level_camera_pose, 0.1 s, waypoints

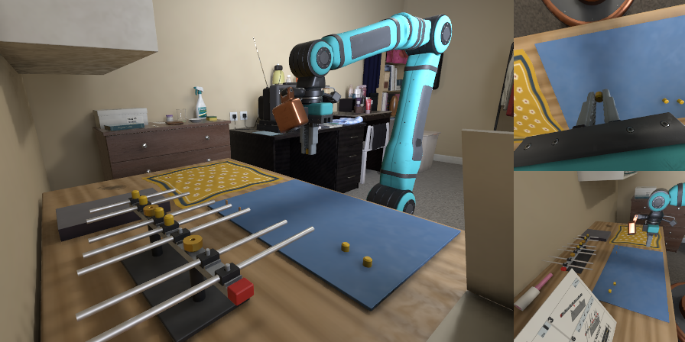R 134 147 716, 0 100 1, 66 0 -75, 14. Base. Camera 303, -1 27 96, 100 3 0
R534537429500600501566500425014 B500500500

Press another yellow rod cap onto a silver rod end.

R527537418500600500566500425000
